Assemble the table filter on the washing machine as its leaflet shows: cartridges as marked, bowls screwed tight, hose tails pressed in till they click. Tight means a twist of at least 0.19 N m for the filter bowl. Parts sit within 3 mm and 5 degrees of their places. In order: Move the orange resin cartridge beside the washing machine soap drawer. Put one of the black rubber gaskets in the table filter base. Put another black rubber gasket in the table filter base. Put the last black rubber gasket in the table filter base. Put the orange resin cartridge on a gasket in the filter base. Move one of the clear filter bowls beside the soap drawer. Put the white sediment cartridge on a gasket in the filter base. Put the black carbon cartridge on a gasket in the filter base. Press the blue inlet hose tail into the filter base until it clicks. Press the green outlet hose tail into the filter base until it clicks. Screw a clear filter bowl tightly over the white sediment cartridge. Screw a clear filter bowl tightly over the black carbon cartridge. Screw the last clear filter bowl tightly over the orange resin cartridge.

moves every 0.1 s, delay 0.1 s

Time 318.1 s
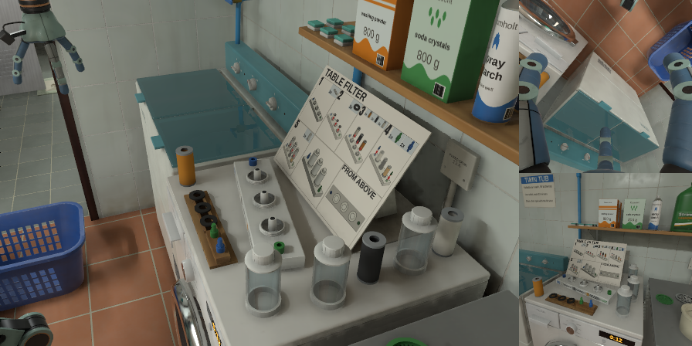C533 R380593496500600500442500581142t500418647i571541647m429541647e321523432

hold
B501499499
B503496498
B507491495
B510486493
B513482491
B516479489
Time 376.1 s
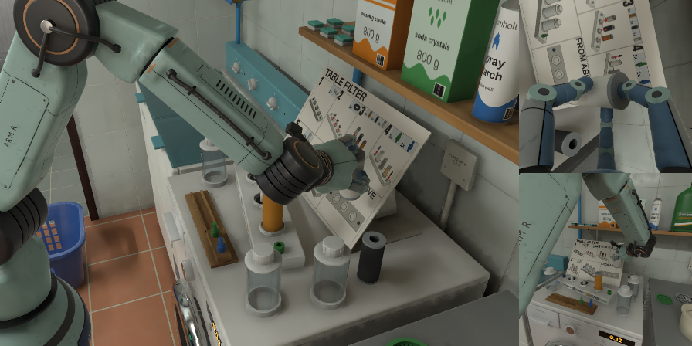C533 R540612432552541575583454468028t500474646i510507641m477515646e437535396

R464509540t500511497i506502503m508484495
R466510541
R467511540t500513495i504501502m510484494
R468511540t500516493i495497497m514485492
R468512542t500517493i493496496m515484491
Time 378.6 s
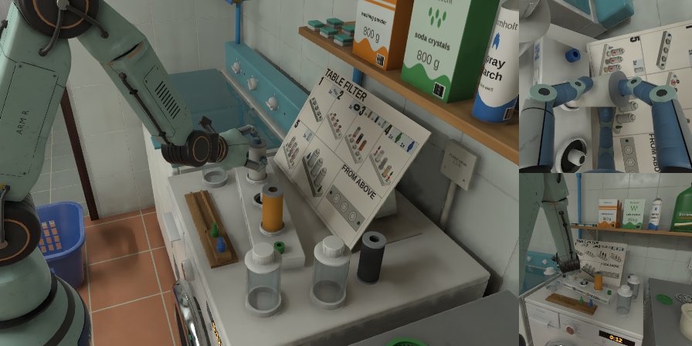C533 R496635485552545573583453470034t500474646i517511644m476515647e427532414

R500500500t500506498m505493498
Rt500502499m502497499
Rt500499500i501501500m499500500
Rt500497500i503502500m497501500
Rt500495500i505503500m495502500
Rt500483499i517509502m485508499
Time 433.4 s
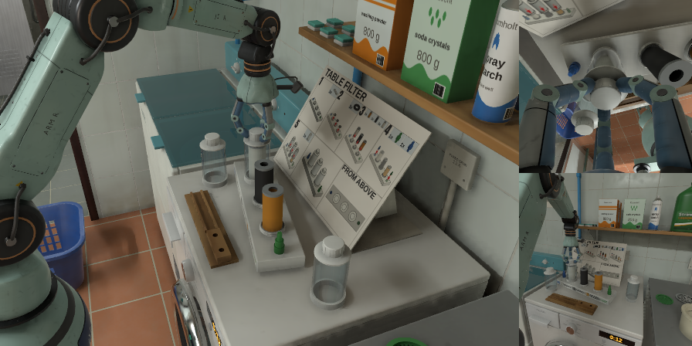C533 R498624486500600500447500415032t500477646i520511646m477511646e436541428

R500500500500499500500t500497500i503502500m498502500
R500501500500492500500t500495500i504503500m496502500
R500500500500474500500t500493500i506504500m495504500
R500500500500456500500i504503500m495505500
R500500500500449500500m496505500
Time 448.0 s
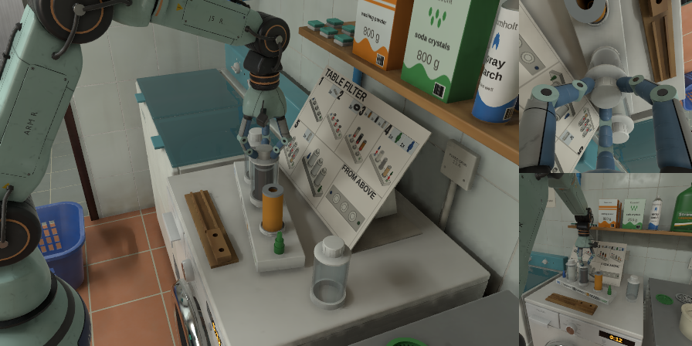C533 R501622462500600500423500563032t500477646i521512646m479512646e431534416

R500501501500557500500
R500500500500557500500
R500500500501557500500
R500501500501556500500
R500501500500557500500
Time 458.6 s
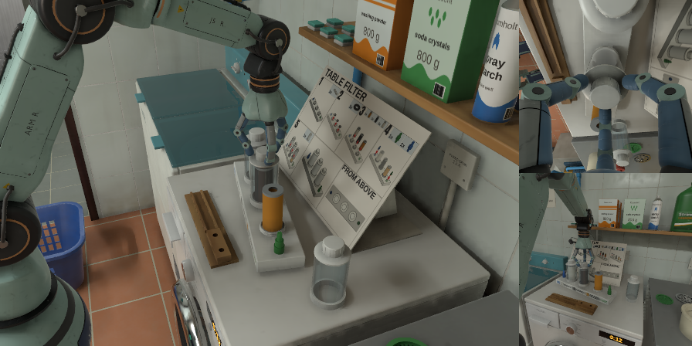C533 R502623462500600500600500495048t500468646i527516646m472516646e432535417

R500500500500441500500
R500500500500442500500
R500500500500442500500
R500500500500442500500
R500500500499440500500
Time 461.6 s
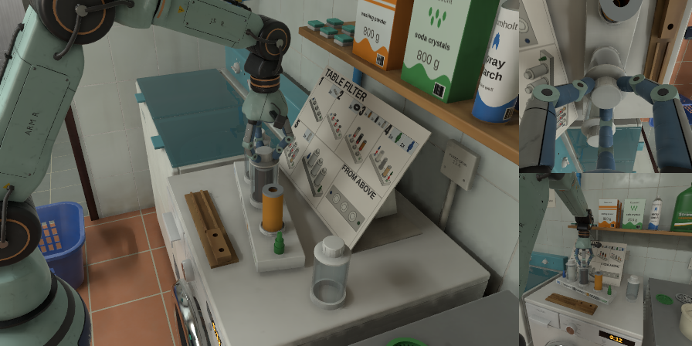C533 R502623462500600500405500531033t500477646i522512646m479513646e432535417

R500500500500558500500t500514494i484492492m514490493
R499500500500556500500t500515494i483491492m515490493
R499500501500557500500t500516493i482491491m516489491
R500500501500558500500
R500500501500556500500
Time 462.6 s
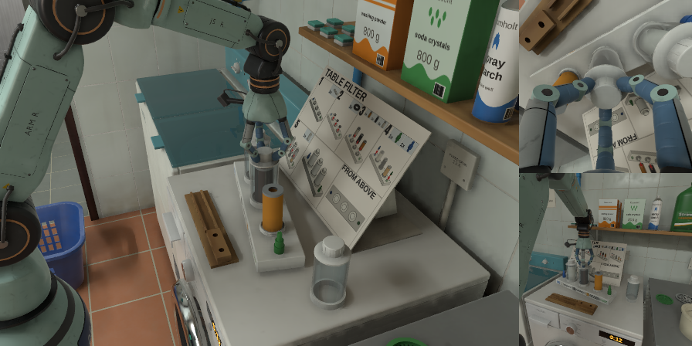C533 R501623462500600500585500552032t500477646i521512646m479512646e432535417

R501500501500558500500
R501500500500558500500
R501500500500556499500
R500500500500556499500
R500500500500557500500
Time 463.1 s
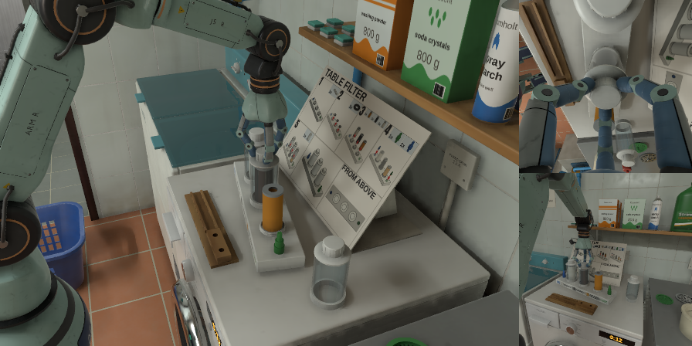C533 R501623462500600500591500458032t500477646i521512646m479512646e432535417

R501500500500557500500
R501500500500557499500
R500500500500556499500
R500500500500557500500
R501500499500556500500
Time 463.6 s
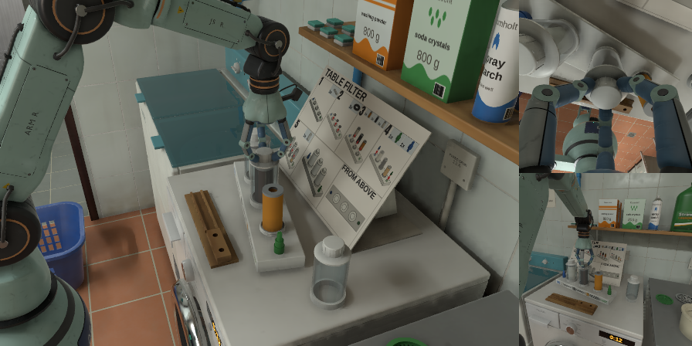C533 R502624462500600500505500400032t500477646i521512646m479512645e432535417

R500500499500556500500
R500500500500545500500
R500500500500532500500t500512495i487493494m513492494
R500500500500518500500t500504499i495498499m504497499
Rt500499500i501501500m499500500
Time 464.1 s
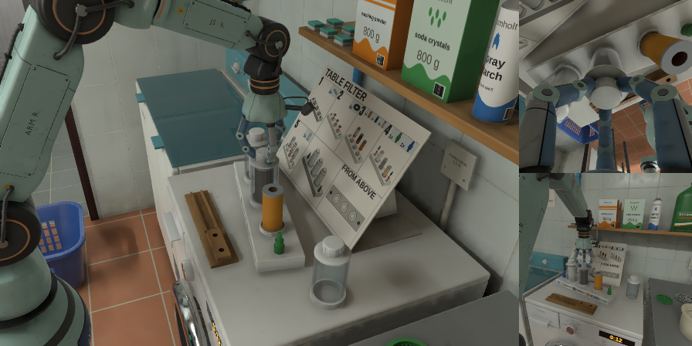C533 R502624462500600500429500429033t500477646i522512646m479512646e432535417

R500500500500499500500t500497500i502502500m497501500
R500500500500492500500t500495500i504502500m496502500
R500500500500474500500t500492500i505503500m494503500
R500500500499457500500t500494500m496503500
R500500500499449500500t500497500
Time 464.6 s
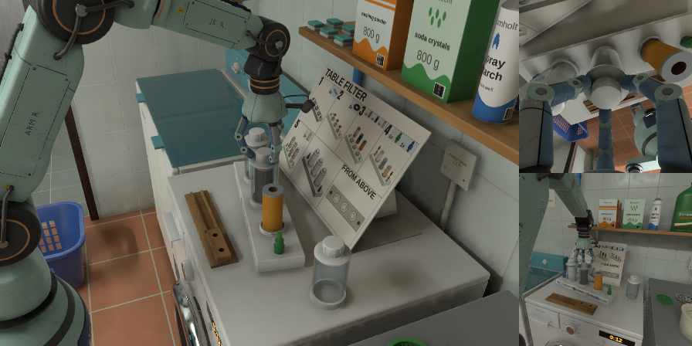C533 R502624462500600500460500409047t500468647i527515646m473515646e432535417

R500500500500448500500m500501501
R500500500500448500500
R500500500500449500500
R500500500500447500500
R500500500500448501500
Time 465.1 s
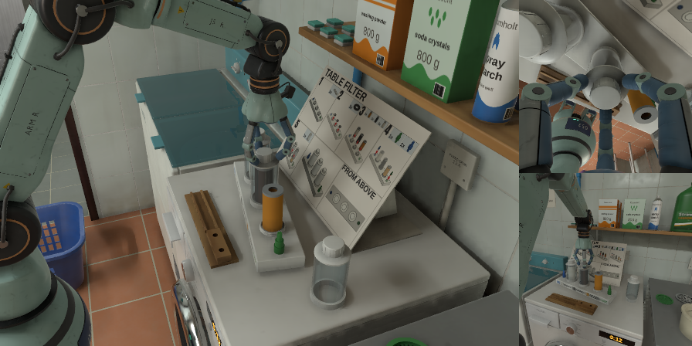C533 R502624462500600500546500411048t500468647i528516646m472516647e432535417

R500500500500447501500
R500500500500452500500t500505500i496498501m505497500
R500500500500470500500
R500500500500490500500t500505500i496498500m505497500
R500500500t500505500i495497500m500500499
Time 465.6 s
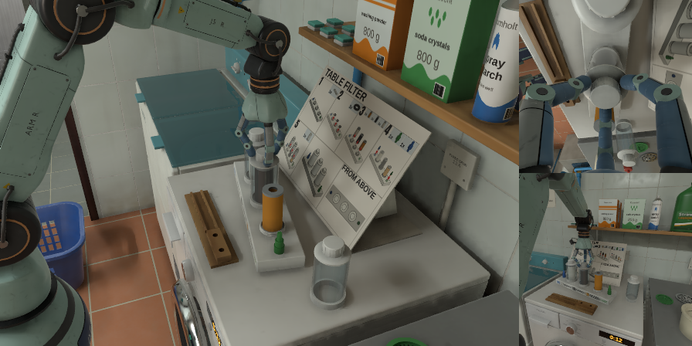C533 R502624462500600500595500468041t500472647i525514647m475514647e432535417

R500500500500500500500t500505500i495497500m500500499
Rt500501500i495497500
R500501500t500502499i498499499m502499499
Rt500508497i491495496m509495497
Rt500514494i485491492m516491493
Rt500516493i481488490m518490492
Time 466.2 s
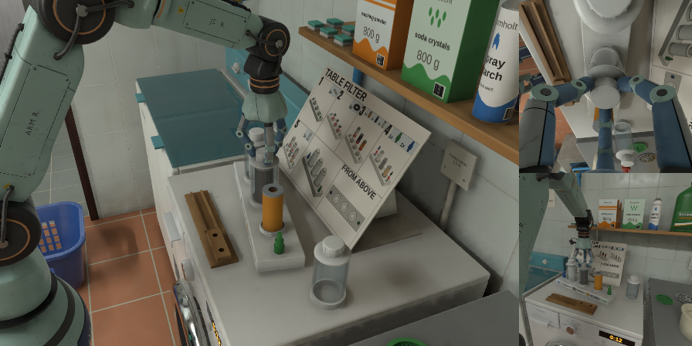C533 R502624462500600500595500468035t500475647i521512647m477513646e432535417

hold
R500500500500503500500t500510496i487492494m511493496
R500500500500521500500
R500500500500539500500
R500500500500548500500
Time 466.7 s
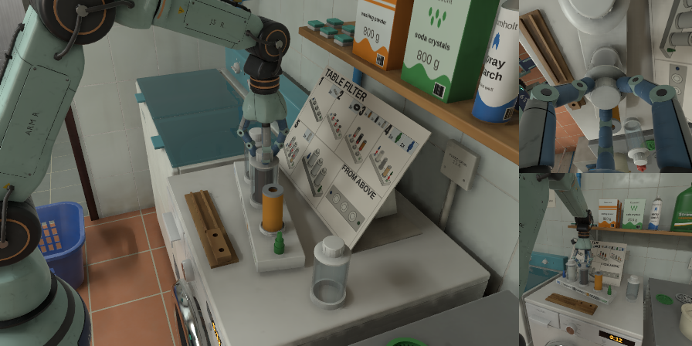C533 R502624462500600500586500448032t500476646i521512646m478513646e432535417

R500500500500549500500t500512495i485491493m512491494
R500500500500549500500t500514495i483490492m514490493
R500500500500549500500t500515494i482489491m516489492
R500500500500542500500
R500500500500534500500t500512495i484491492m513490494
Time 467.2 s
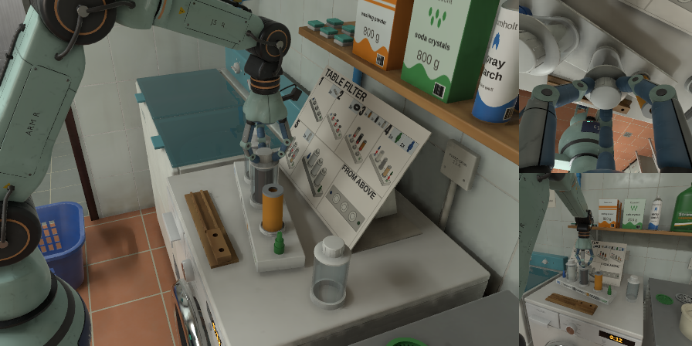C533 R502624462500600500511500401032t500477646i521511646m479514645e432535417

R500500500500525500500t500514494i481492491m513488493
R501500500500519499500i479493490m513486492
R501500500500513500500i478494490m512485492
R501500500500508500500t500515494i478495491
R501500500500505500500m511484493
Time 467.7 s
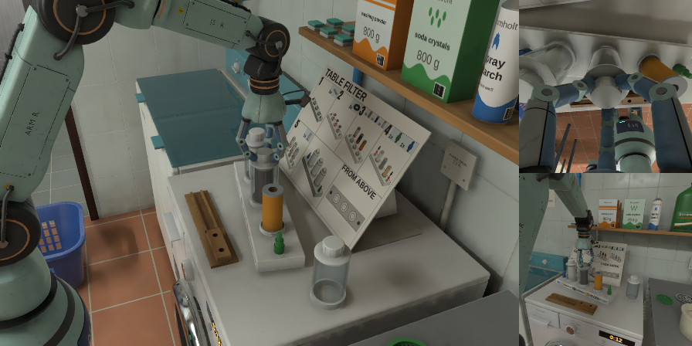C533 R501624462500600500474500403032t500477646i523508646m481515645e432535417

Ri477496490
hold
Ri477496490m511483492
hold
R500500500500506500500i477497490m510482492
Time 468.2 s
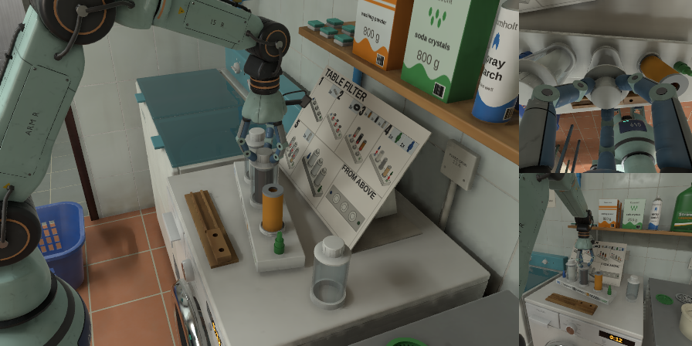C533 R502624462500600500472500404032t500477646i523509646m481515645e432535417

R500500500500511500500
R500500499500511500500
R500500499500509500500
R500500499500506500500t501514494i475499490m510482492
hold
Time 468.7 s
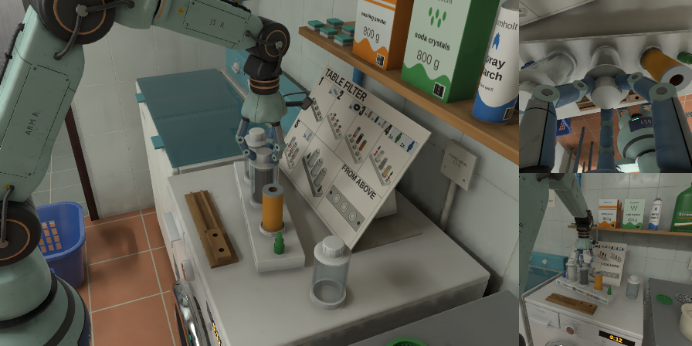C533 R501624462500600500458500409032t500477646i523508646m480514645e432535417

hold
Rt501511496i481497493m510489495
Rt500504498i493500498m503495498
Rt500499500i501501500m499500500
Rt500497500i502502500m497501500
Rt500496500i504503500m496502500
R500500500t500489499i508509500m489505500
Rt500489500i508510500m491503501
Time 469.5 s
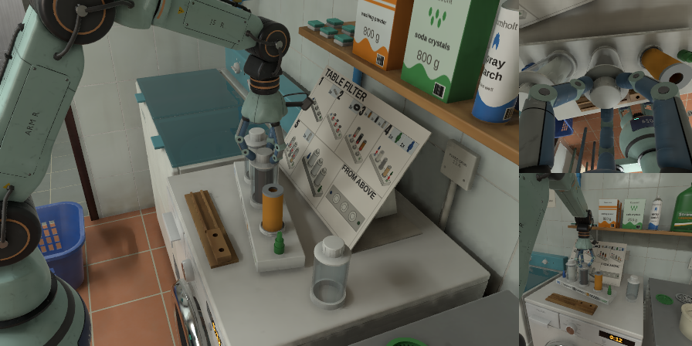C533 R502624462500600500457500410038t500473647i526509646m478515646e432535417

Rt500493500i505508500
Rt500499500i501503500
hold
R501498500500499500500
R502487498500490500500i499500500
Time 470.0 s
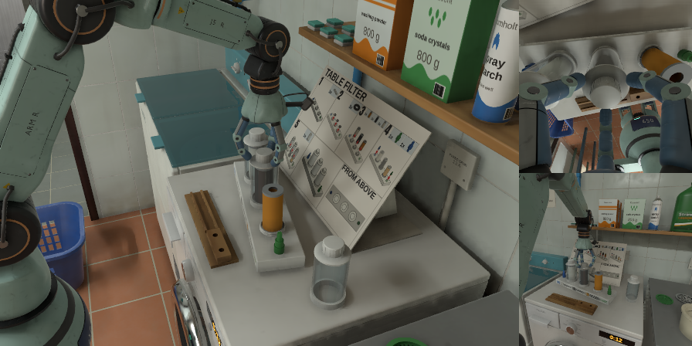C533 R502624462500600500457500410057t500464646i532518646m469518646e432535417

R503477494500478500500
R504480489500468500500
R506487485500461500500
R508492482500456500500
R509495481500456500500
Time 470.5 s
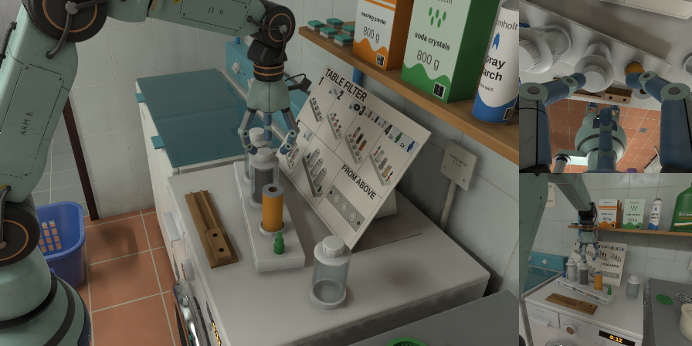C533 R504615456500600500510500400056t500464646i531518646m469518646e430533414

R509498481500456500500
R510499480500456500500
R510500480499456500500
R510501480499457500500
R510502480500457500500
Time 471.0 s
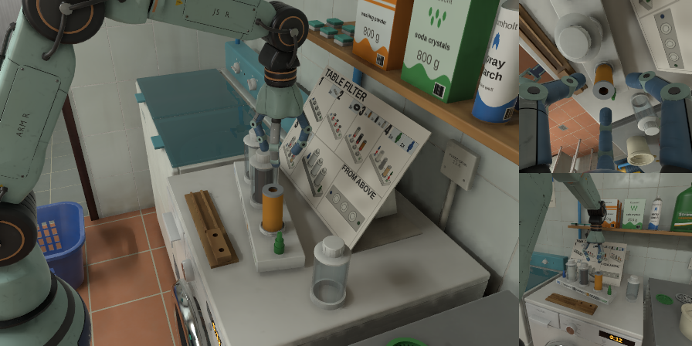C533 R509614445500600500581500441056t500464646i531518646m469518646e431533411

R509502479500456500500
R509502480500457500500
R510502480500457500500
R510503480499456500500
R510504479499455499500
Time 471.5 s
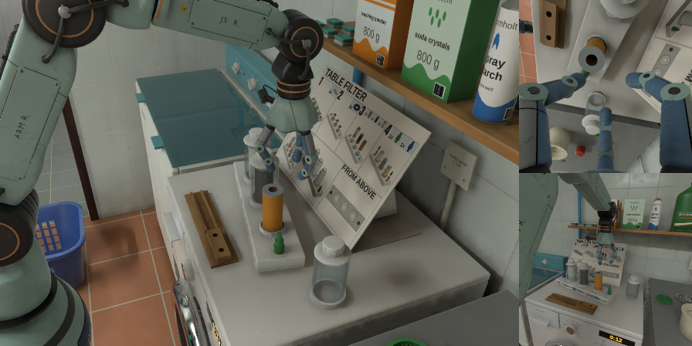C533 R514615434500600500598500520056t500464646i531518646m469518646e433534409

R510504479500457500500
R510504479500457500500
R510504480500457500500
R510504480500456500500
R509505480500457499500
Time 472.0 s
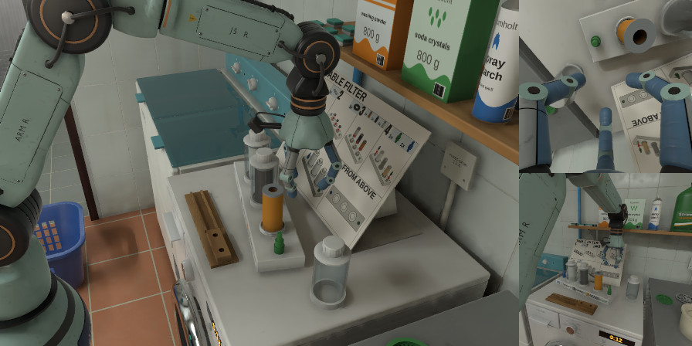C533 R520617422500600501551500586056t500464646i531518646m469518646e436535406

R509505480499457499500
R509505479499457500500
R510505479500456500500
R510505480500457500500
R510505479500456499500
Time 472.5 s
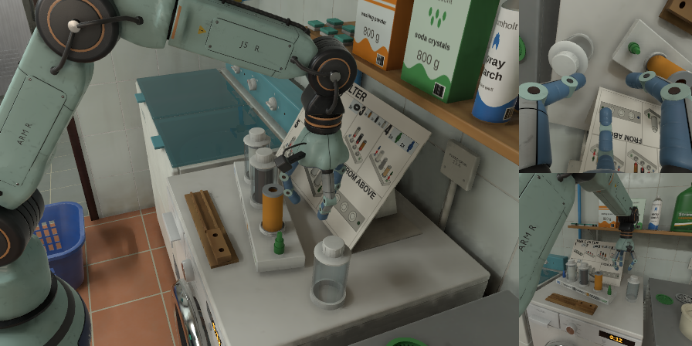C533 R525620411500600501471499596056t500464646i531518646m469518646e440537403

R510504479500456499500
R510504479499456500500
R510505479499456500500
R509505481500460499500
R505503487500475499500
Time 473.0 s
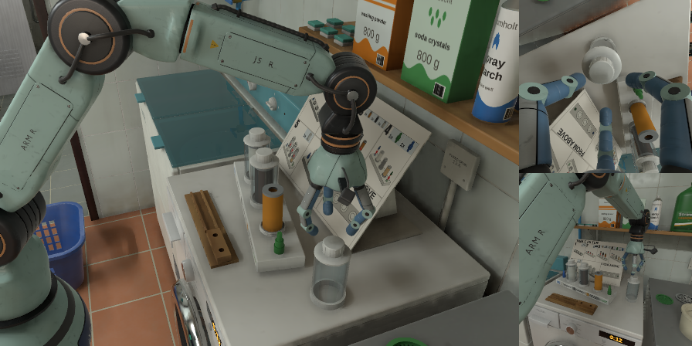C533 R530623399500600500410500543056t500464646i531518646m469518646e445540400

R502501496500491500500
hold
hold
R499510500
R499519500
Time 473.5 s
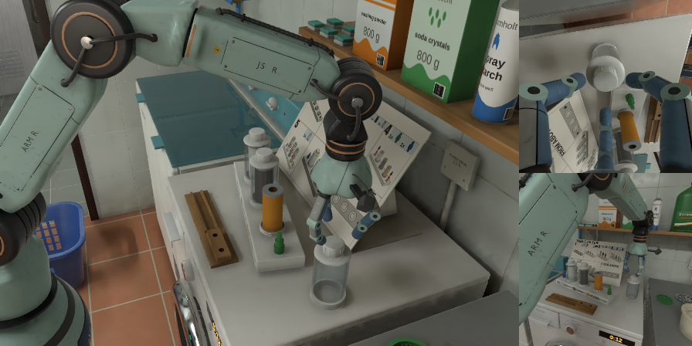C533 R531624397500600500404500529056t500464646i531518646m469518646e447541399

R500520500
R500518500
R499511500
R499504501
hold
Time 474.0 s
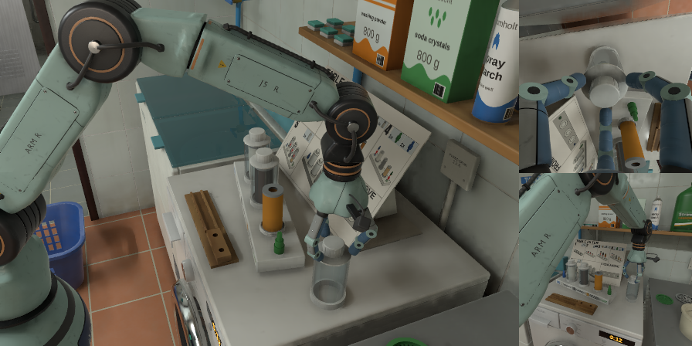C533 R531632397500600500404500529056t500464646i531518646m469518646e449543399

Rt500504500i496498500m504497500
hold
Rt500504500i496498500
Rt500504500i496498500m504498500
Rt500504500i497498500m504498500
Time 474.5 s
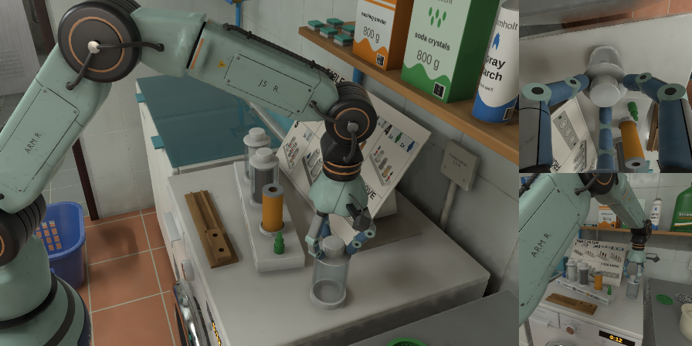C533 R531632398500600500404500529047t500469646i527516646m473516646e449543399

Rt500504500i497498500m504498500
Rt500504500i497498500m504498500
Rt500504500i497498500m504498500
Rt500504500i497498500m504498500
Rt500499500i497498500m501499500
Rt500502499i498498499m503498499
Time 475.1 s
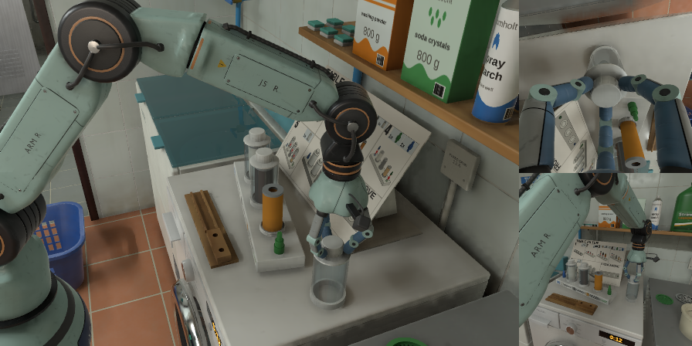C533 R531632398500600500404500529036t500474647i523513647m479513647e449543399

Rt500508497i491494496m510494495
Rt500514495i485491493m517490492
Rt500511496i488493495m513492494
Ri488494495
R500497500
R500483500
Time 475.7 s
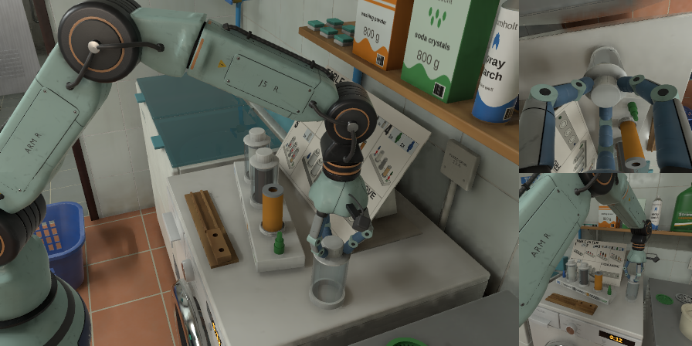C533 R531632398500600500404500529033t500475646i521512646m480512646e449543399

R498467502
R494457509500498500500
R490454517500496500500t500512495i486492494m514491493
R485456525500494500500t500513495i484491493m516490492
R481462529500492500500t500515494i483490492m517489491
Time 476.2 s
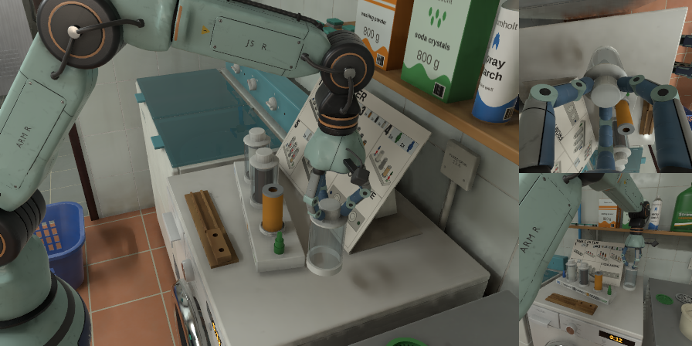C533 R528613403500600500403500525032t500475646i521512646m480512646e443538400

R478466533500491501500
R476471535500491501500
R475474538500491500500
R475478539500490500500
R476483537501490501500
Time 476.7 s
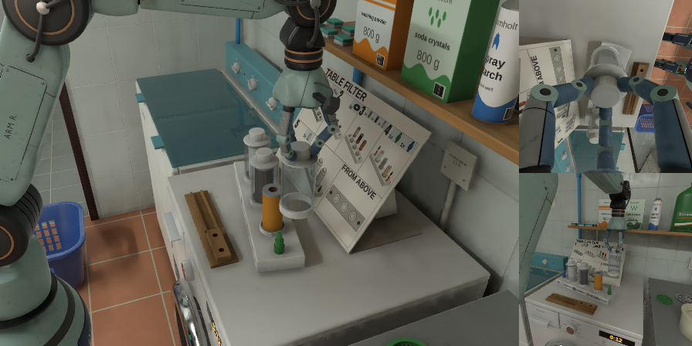C533 R515596422501600499400501508032t500476646i521512646m480512646e431532405

R477489533501490501500
R483499526500491501500
R489508517500492501500
R496507508
R499502502501499500500
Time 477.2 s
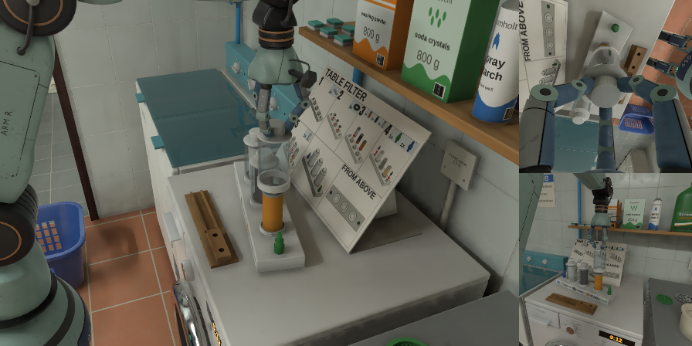C533 R506594437500600499400500491032t500476646i521512646m480512646e424529407

hold
hold
R500513500
R500525501
R500531501
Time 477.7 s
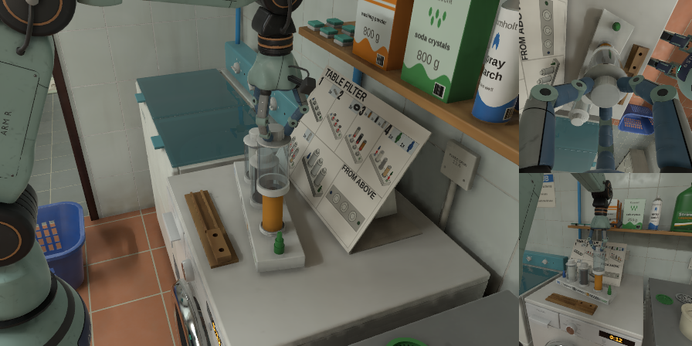C533 R506598437500600500400500491032t500476646i521512646m480512646e424529407

R500531500i483491492m517488491
R500531500
R500530500
R500526500
R500520500
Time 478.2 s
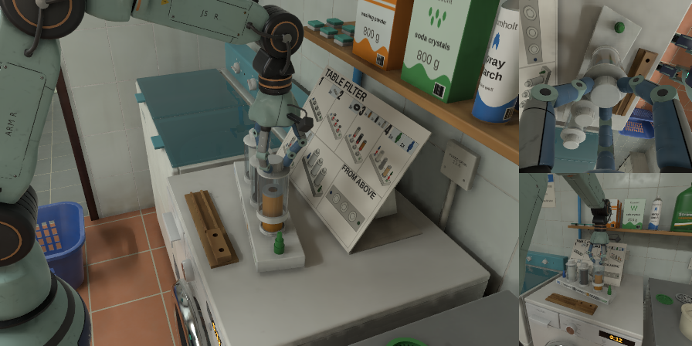C533 R506615437500600500400500491032t500476646i521512646m480512646e427530408

R500515500
R500511500
R499506500
hold
hold
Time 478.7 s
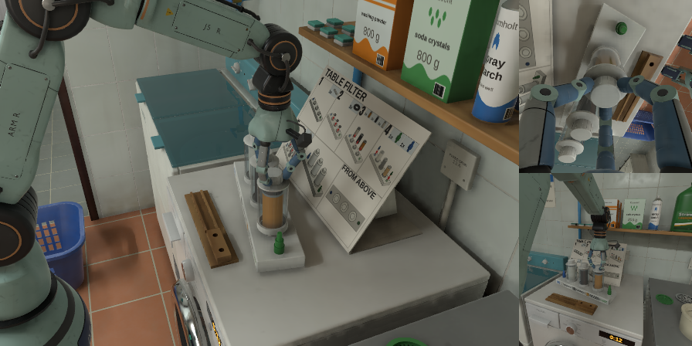C533 R506621437500600500400500491032t500476646i521512646m480512646e428531408

R500501501500524500500
R500501501500548500500
R500501500500556500500
R500501500500556500500
R500501500500557500500
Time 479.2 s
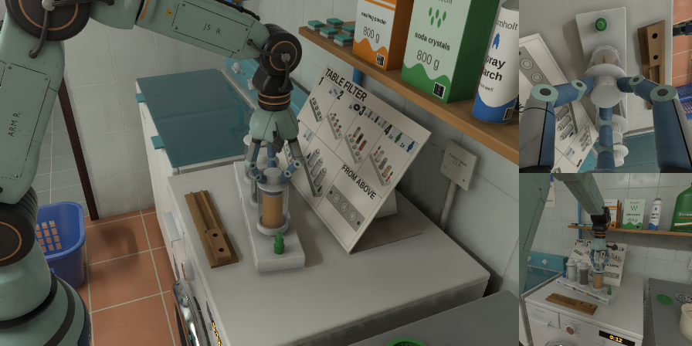C533 R506621437500600500417500556032t500476646i521512646m480512646e428531408

R500501500500556500500
R500501500500557500500
R500501500500557500500m516487491
R500501500501556500500
R499501500501557500500
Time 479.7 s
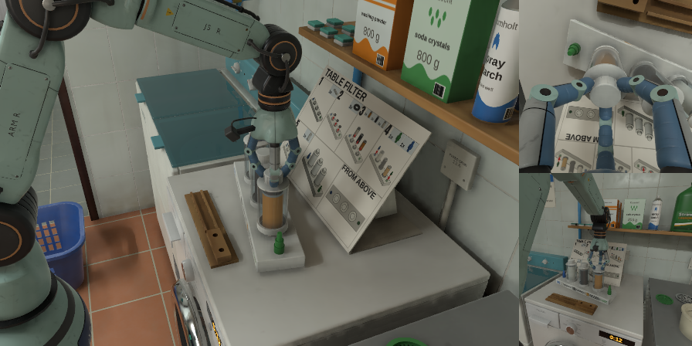C533 R506622437500600500510500600032t500476646i521512646m480512646e428531408

R499501500500556501500
R500501501500556501500
R500501501500556500500i485490492
R500501501500556500500
R500501501500556500500
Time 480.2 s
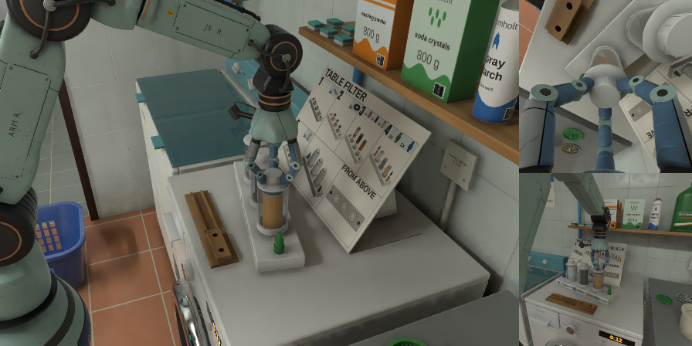C533 R506622437500600500592500540032t500476646i520512646m479511646e428531409

R500501501500557500500
R499501501500556500500
R499501501500556500500
R500501501500556499500
R500501501500556499500
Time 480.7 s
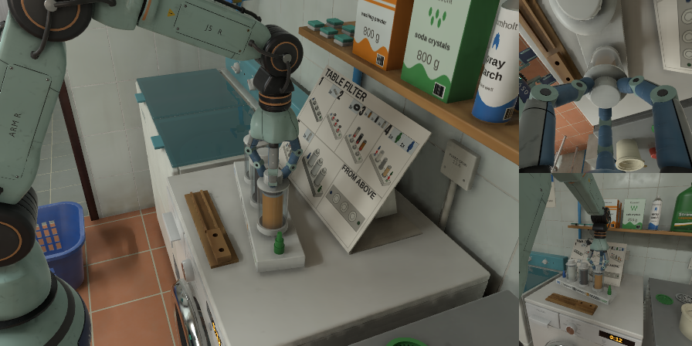C533 R506622437500600500578500437032t500476646i520512646m479512646e429532409

R500501501501556500500
R500501501501557500500
R500501501500557500500
R500501501500556500500
R500501501500557500500
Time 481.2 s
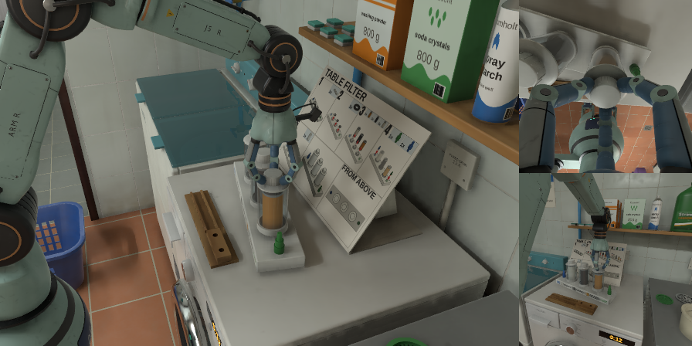C533 R506622437500600500481500402032t500476646i520512646m479512646e429531408

R500501501500554500500
R500501501500543500500
R500501501500531500500t500511496i488492495m513490494
R500501501500517500500t500504498i496497498m504497498
R500501501499507500500t500499500i501501500m499500500
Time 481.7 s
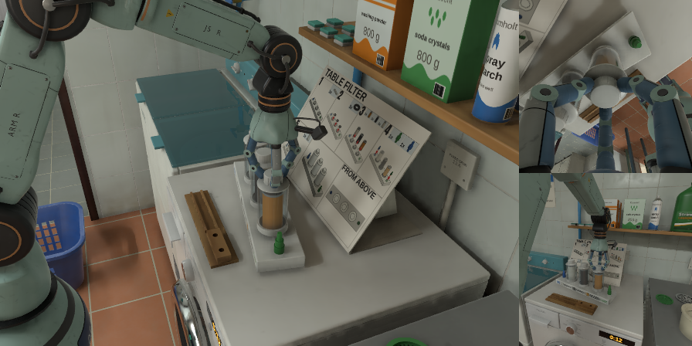C533 R506622437500600500416500445032t500476646i521512646m480512646e428531408

R500501501499499500500t500497500i502502500m497501500
R500501501500491500500t500495500i503503500m495502500
R500501500500471500500t500494500i505503500m493503500
R501500500500451500500i505503500m495503500
R501500500500443500500i503501500
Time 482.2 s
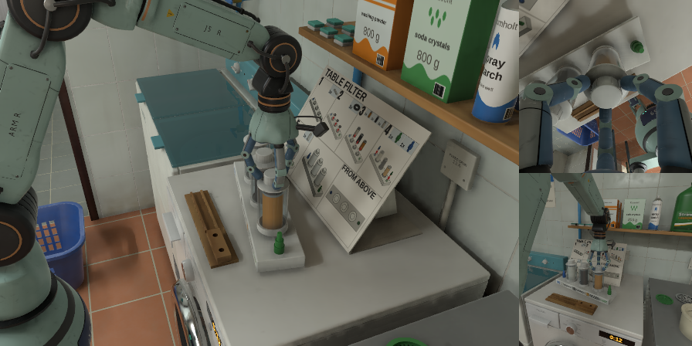C533 R506622437500600500435500424045t500469646i526515646m474515646e429531409

R500500500500442500500
R500500499500442500500
R500500499500441500500
R500500500500441500500
R500500500500442501500
